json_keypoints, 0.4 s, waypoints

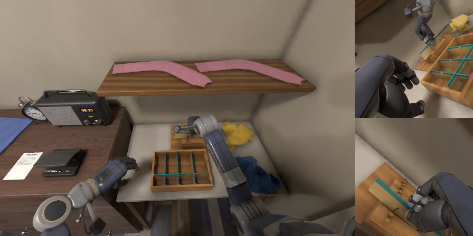R 593 -103 893, 10 -1 -100, 99 9 10, 0, tips 16 41 123, 22 54 126, 4 53 124, -13 51 123, -28 51 109. L 369 152 937, 37 -29 -88, -70 54 -47, 29, tips 15 -25 124, 21 -69 125, 4 -69 125, -12 -70 122, -28 -72 109. Base. Head -3 44. Camera 114 -4 1473, 71 -4 -70, -5 -100 0
{"right": {"points": [580.7, -101.7, 1012.5, 582.6, -104.0, 892.2, 602.5, -102.2, 894.1], "thumb": [16.1, 41.1, 123.4], "index": [21.8, 54.3, 125.7], "middle": [4.1, 52.9, 124.4], "ring": [-12.7, 51.2, 122.6], "little": [-27.6, 50.9, 108.9]}, "left": {"points": [324.2, 186.8, 1042.8, 351.8, 165.3, 925.4, 385.9, 138.7, 948.5], "thumb": [15.1, -25.0, 124.1], "index": [21.0, -69.1, 125.2], "middle": [4.1, -69.0, 125.3], "ring": [-12.5, -70.0, 121.7], "little": [-27.7, -71.8, 109.2]}, "base": [0.0, 0.0, 0.000], "head": [-0.054, 0.774]}

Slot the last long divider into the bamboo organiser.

{"right": {"points": [581.8, -101.6, 1033.0, 583.8, -103.9, 912.7, 603.7, -102.2, 914.6], "thumb": [20.3, 77.3, 101.3], "index": [19.1, 29.8, 113.2], "middle": [5.0, 42.3, 119.6], "ring": [-11.6, 43.6, 119.0], "little": [-27.4, 50.7, 108.9]}, "left": {"points": [324.0, 186.8, 1042.7, 351.6, 165.4, 925.3, 385.9, 138.7, 948.6], "thumb": [15.2, -24.7, 124.1], "index": [21.0, -69.3, 125.2], "middle": [4.1, -68.9, 125.4], "ring": [-12.5, -69.9, 121.7], "little": [-27.6, -71.7, 109.2]}, "base": [0.0, 0.1, 0.000]}
